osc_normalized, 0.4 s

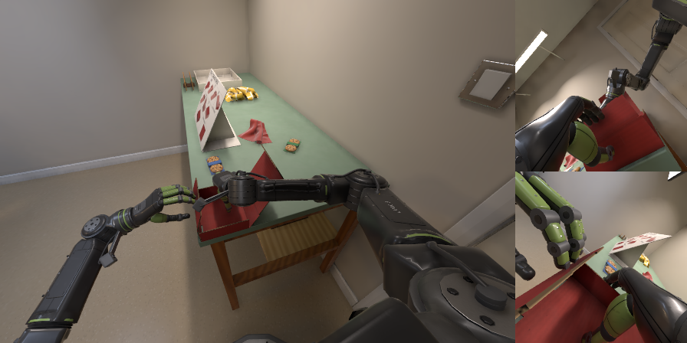R 538 -93 890, 26 2 -96, 96 9 27, 95, tips 15 -9 122, 20 96 127, 4 105 125, -12 106 122, -28 102 103. L 491 16 932, -2 -89 -46, 1 46 -89, 51, tips 15 -14 124, 21 -79 125, 4 -81 126, -12 -81 121, -27 -83 110. Base. Camera 99 -34 1370, 69 -30 -66, -40 -92 0

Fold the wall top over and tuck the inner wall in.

[0.001, 0.002, 0.000, 0.000, 0.000, 0.000, -0.91, 0.000, 0.000, 0.000, 0.007, 0.035, -0.006, 0.000, 0.000, 0.000, 0.000, 0.000, 0.000, 0.000, 0.000, 0.000, -0.002, -0.102, -0.006, 0.130, -0.006, -0.032, -0.11, 0.000, 0.000, 0.000, -0.001, -0.006, -0.001, 0.000, 0.000, 0.000, 0.000, 0.000, 0.000, 0.000, 0.000, 0.000, 0.000, 0.000, 0.000]
